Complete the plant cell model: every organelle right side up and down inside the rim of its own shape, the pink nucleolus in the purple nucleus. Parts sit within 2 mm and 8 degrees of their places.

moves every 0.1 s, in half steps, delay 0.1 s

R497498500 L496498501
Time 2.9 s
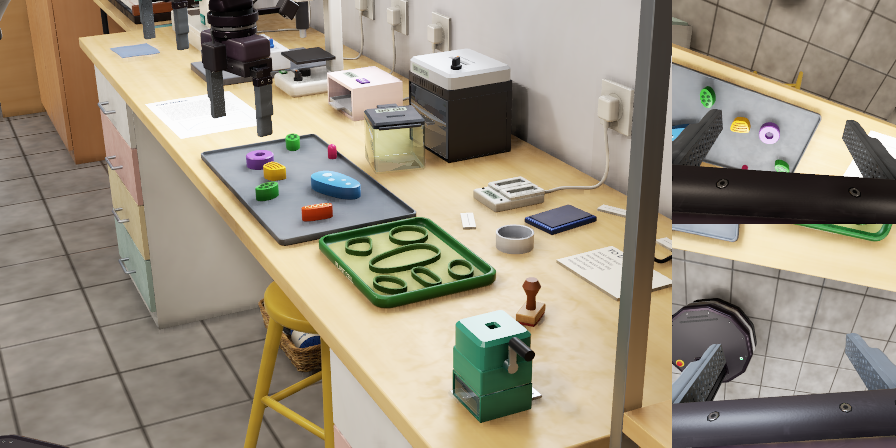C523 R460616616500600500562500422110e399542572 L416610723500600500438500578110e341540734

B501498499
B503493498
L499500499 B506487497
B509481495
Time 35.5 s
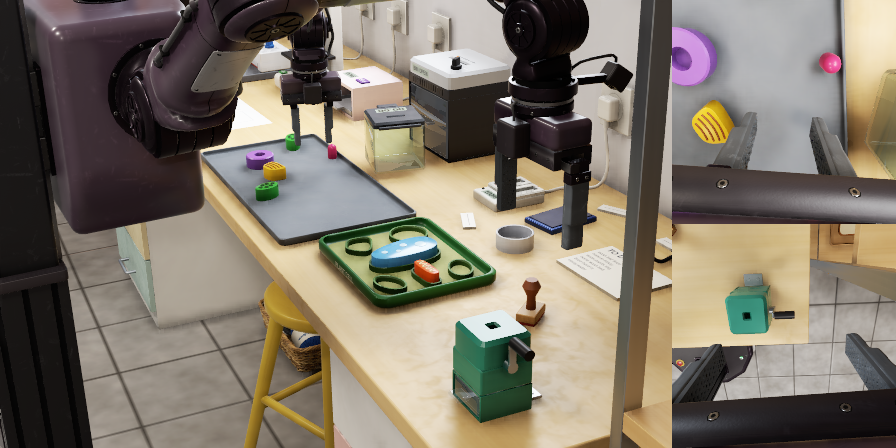C523 R549615517500600500543500410110e481542488 L477664742501600499599500513048e411571715

L467498589501506501500e517516501
L468500586500506500500e527506497
L469500582501506499500e533512497
L472508574503506500500e536526497
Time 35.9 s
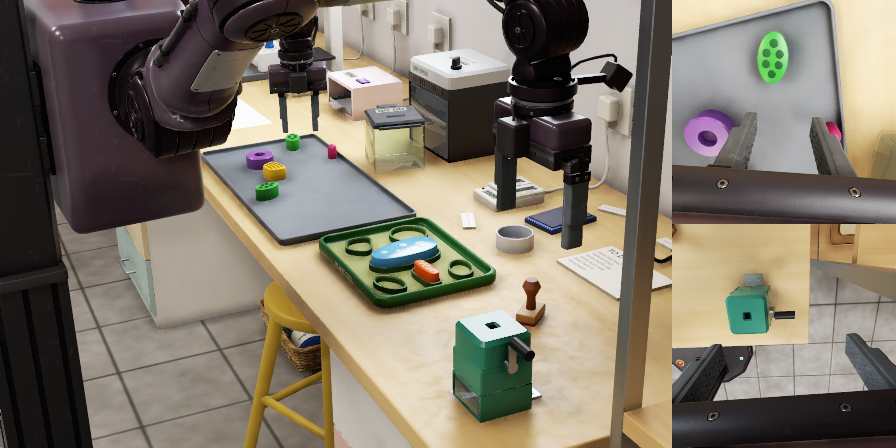C523 R549615517500600500543500410110e481542488 L470664762500600499600500509048e415574715

L477522558501506501500
L486534535
L495540513
L497532500501500499500
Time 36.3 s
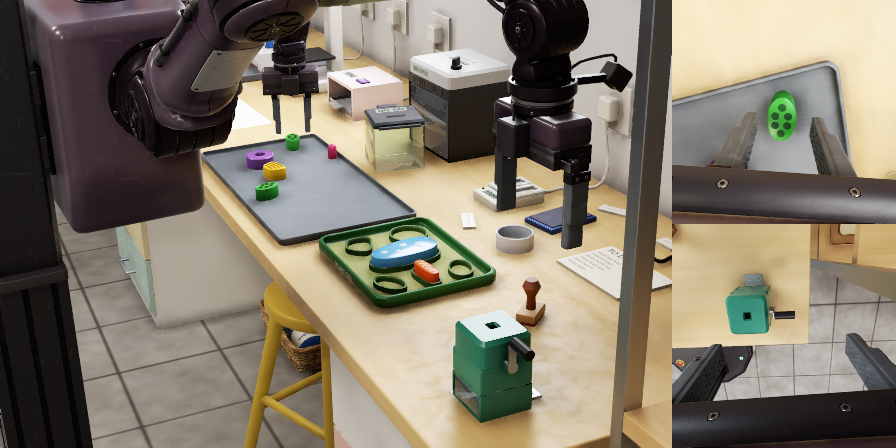C523 R549615517500600500543500410110e481542488 L467673770500600499600500506048e422580715

L497518497
L497506497
hold
hold
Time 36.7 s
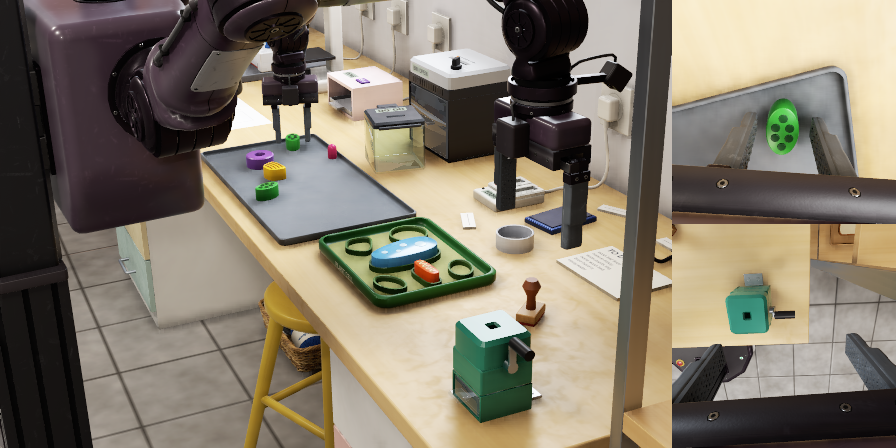C523 R549615517500600500543500410110e480542488 L467674770500600500600500506048e421581715

L499498499500500500470
hold
hold
hold
hold
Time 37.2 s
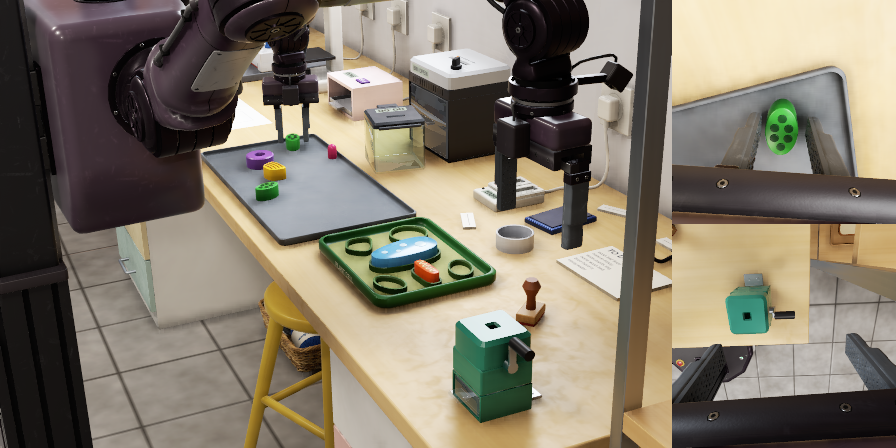C523 R549615517500600500543500410110e481542488 L467674770500600500600500506028e421581715

hold
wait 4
L499498496
hold
L499498496
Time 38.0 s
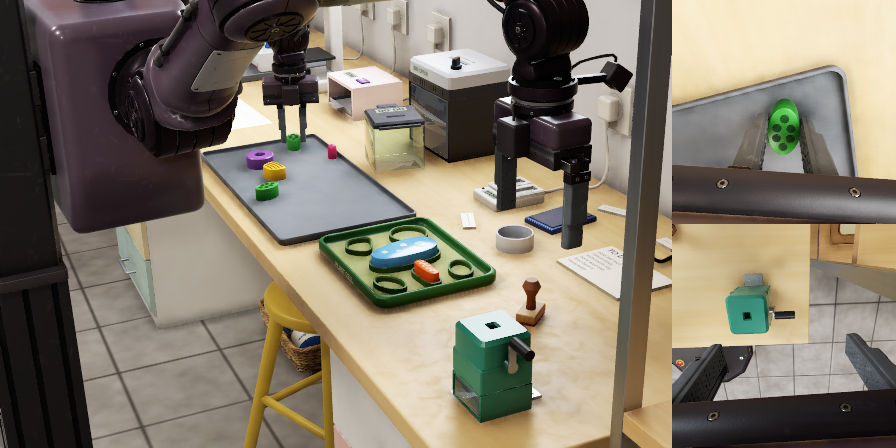C523 R549615517500600500543500410110e481542488 L467674770500600500600500506028e421581715

hold
hold
L496488498
L497476497
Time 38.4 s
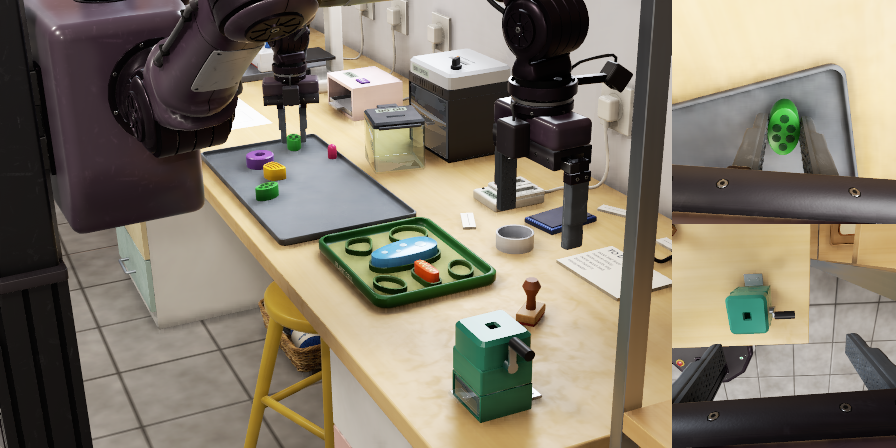C523 R549615517500600500543500410110e481542488 L467673770500600500600500506028e421581715

L499458496
L501446489500498500500
L508450461500496500500
L513464431500492500500
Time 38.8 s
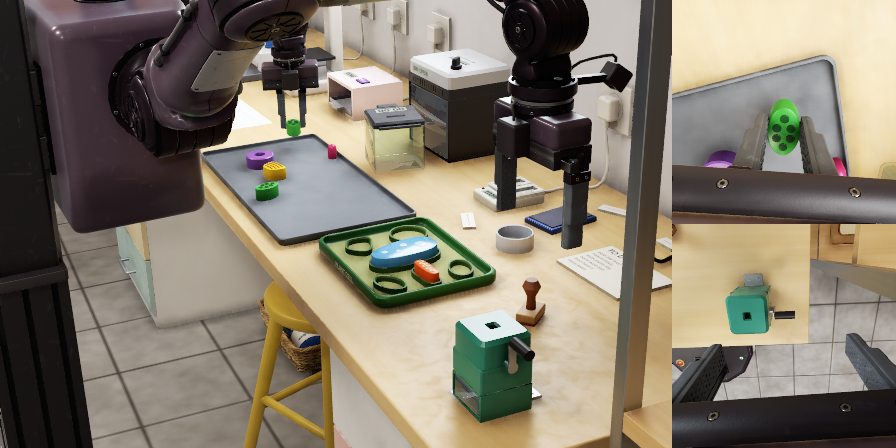C523 R549615517500600500543500410110e480542488 L468664766500600500600500507028e416575715

L518480416500488500500
L520494409500488500500
L521500408499488501500
L521500408497488500500
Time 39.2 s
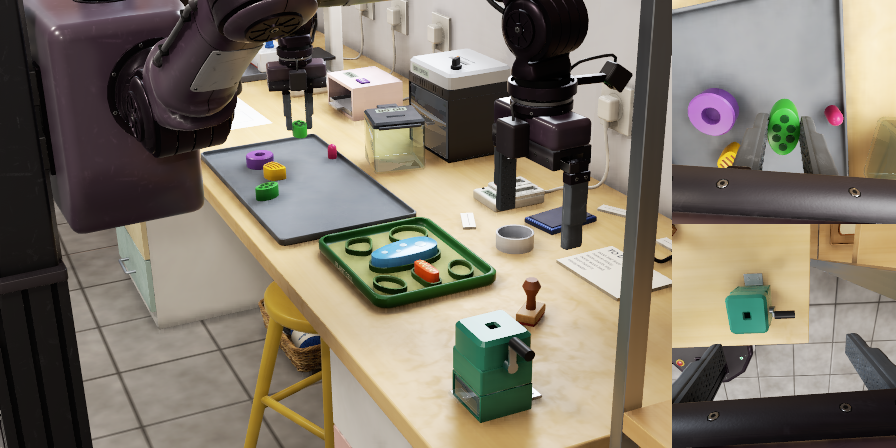C523 R549615517500600500543500410110e481542488 L474661744500600500598500518028e408574716

L523500406499488499500
L523498406500488500500
L521496408500488500500
L523498406499488499500e523486495
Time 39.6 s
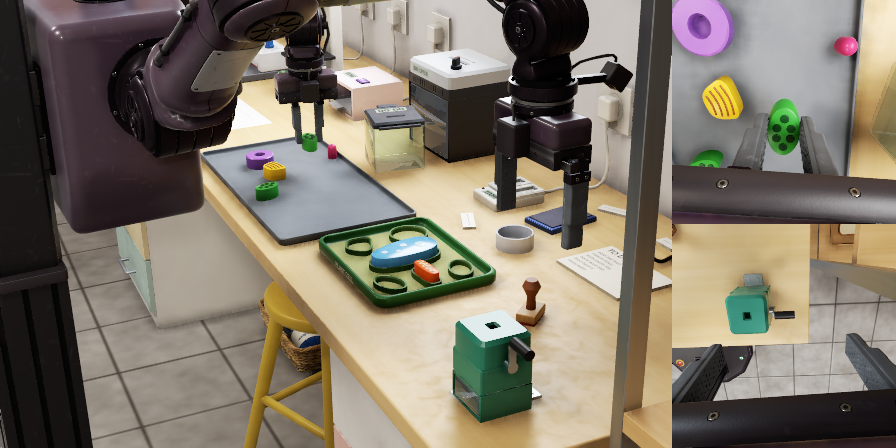C523 R549615517500600500543500410110e481542488 L479661723500600501596499527028e407575717

L521500408497488500500e527480494
L521498410499488501500
L523500409500488500500
L523500409500490500500e541492492
